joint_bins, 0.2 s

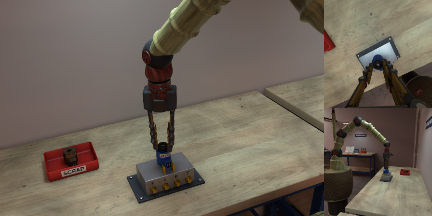R joints 1 18 25 89 1 47 -136, 622 -9 149, 0 1 -100, -72 -70 -1, 30. Torso joints 250. Camera -47 556 720, 68 -58 -46, -67 -74 -5

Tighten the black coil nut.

128 127 129 129 128 127 212 38 128
